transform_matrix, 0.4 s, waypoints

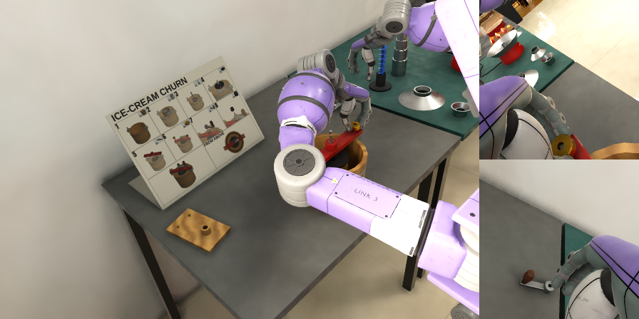R 661 -269 961, 0 0 -100, 97 -26 0, 47, tips 15 16 124, 24 77 125, 7 78 125, -10 40 66. L 526 -57 944, 0 0 -100, 16 99 0, 19, tips 16 -30 124, 24 -64 125, 7 -64 124, -10 -43 55. Base. Camera -19 678 1557, 66 -44 -61, -64 -76 -14
right matrix: 0.260 0.966 -0.002 0.661 0.966 -0.260 0.000 -0.269 -0.001 -0.002 -1.000 0.961; gripper: 0.047; thumb: 0.015 0.016 0.124; index: 0.024 0.077 0.125; middle: 0.007 0.078 0.125; ring: -0.010 0.040 0.066
left matrix: -0.986 0.165 -0.002 0.526 0.165 0.986 -0.003 -0.057 0.002 -0.003 -1.000 0.944; gripper: 0.019; thumb: 0.016 -0.030 0.124; index: 0.024 -0.064 0.125; middle: 0.007 -0.064 0.124; ring: -0.010 -0.043 0.055
base: 0.000 0.000 0.000

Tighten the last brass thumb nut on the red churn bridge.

right matrix: 0.260 0.966 -0.002 0.661 0.966 -0.260 0.000 -0.269 0.000 -0.002 -1.000 0.961
left matrix: -0.891 0.455 -0.004 0.526 0.455 0.891 0.004 -0.057 0.005 0.002 -1.000 0.944; gripper: 0.004; thumb: 0.018 -0.051 0.117; index: 0.022 -0.052 0.121; middle: 0.006 -0.055 0.121; ring: -0.010 -0.043 0.056
